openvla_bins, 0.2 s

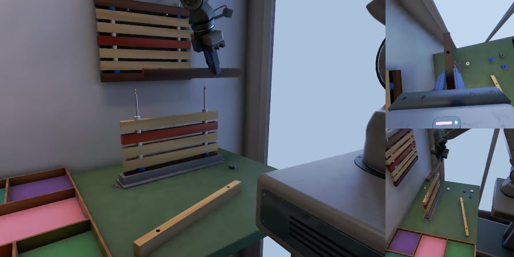R 70 -189 813, 28 78 56, 49 38 -78, 17. Base. Camera 315, -1 -98 -21

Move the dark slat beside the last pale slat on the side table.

155 147 115 118 126 122 0 128 128 128
